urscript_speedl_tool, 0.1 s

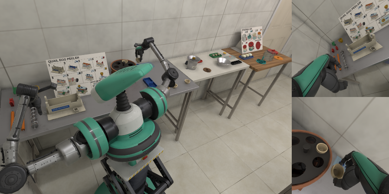R 2 736 1419, 0 100 0, -52 0 85, 29, tips 15 16 124, 15 75 125, 6 44 63, -10 41 57, -22 41 51. L -493 684 681, 0 100 0, 61 0 -79, 30, tips 15 -16 124, 15 -77 126, 7 -44 74, -10 -40 66, -21 -39 59. Base. Camera 920, 5 63 77, 100 -9 0

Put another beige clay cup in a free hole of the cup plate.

speedl(in_tool([0.135, -0.012, -0.035, -0.05, 0.01, 0.65]), a=5) # right
rq_move(219) # right
set_thumb([0.000, 0.000, 0.000]) # right
set_index([0.000, 0.000, 0.000]) # right
set_middle([0.000, 0.000, 0.000]) # right
set_ring([0.000, 0.000, 0.000]) # right
set_little([0.000, 0.000, 0.000]) # right
speedl(in_tool([0.000, 0.000, 0.000, 0.00, 0.00, 0.00]), a=5) # left
rq_move(175) # left
set_thumb([0.000, 0.000, 0.000]) # left
set_index([0.000, 0.000, 0.000]) # left
set_middle([0.000, 0.000, 0.000]) # left
set_ring([0.000, 0.000, 0.000]) # left
set_little([0.000, 0.000, 0.000]) # left
set_base([0.000, 0.000, 0.00])
